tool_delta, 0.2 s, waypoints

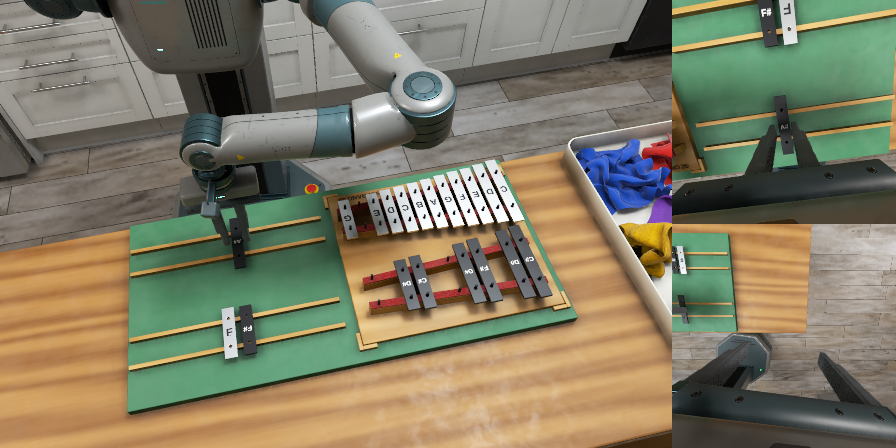R -660 586 577, 0 100 0, -100 0 -6, 128. L -221 874 589, 0 100 0, -98 0 -20, 28. Base. Camera 1727, -3 82 57, 100 3 0

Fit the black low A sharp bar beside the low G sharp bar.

R500500500500500500500 L501501510500500500500 B500499500
